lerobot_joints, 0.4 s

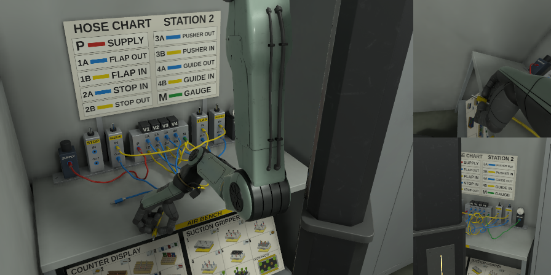R joints 51 -18 95 45 -75 -73, 341 -74 -5, 1 26 -97, 96 26 7, 6, tips 22 38 128, 24 74 130, 8 52 89, -13 48 80. Torso joints 823. Base. Camera -57 642 733, 28 -84 -46, -95 -32 0
{"j1.pos": 51.2, "j2.pos": -17.8, "j3.pos": 94.5, "j4.pos": 44.7, "j5.pos": -75.4, "j6.pos": -73.1, "grip.pos": 5, "thumb_x.pos": 21.7, "thumb_y.pos": 38.4, "thumb_z.pos": 128.4, "index_x.pos": 23.9, "index_y.pos": 73.9, "index_z.pos": 130.1, "middle_x.pos": 7.8, "middle_y.pos": 52.3, "middle_z.pos": 89.3, "ring_x.pos": -13.4, "ring_y.pos": 48.1, "ring_z.pos": 79.6, "t1.pos": 822.9, "forward.pos": 0.0, "left.pos": 0.0, "turn_left.pos": 0.0}

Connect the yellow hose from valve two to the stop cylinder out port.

{"j1.pos": 51.2, "j2.pos": -17.8, "j3.pos": 94.4, "j4.pos": 44.6, "j5.pos": -75.2, "j6.pos": -73.2, "grip.pos": 3, "thumb_x.pos": 22.2, "thumb_y.pos": 40.9, "thumb_z.pos": 128.4, "index_x.pos": 24.0, "index_y.pos": 71.3, "index_z.pos": 130.0, "middle_x.pos": 7.7, "middle_y.pos": 52.4, "middle_z.pos": 89.5, "ring_x.pos": -13.4, "ring_y.pos": 48.1, "ring_z.pos": 79.7, "t1.pos": 822.8, "forward.pos": 0.4, "left.pos": 0.0, "turn_left.pos": 0.0}
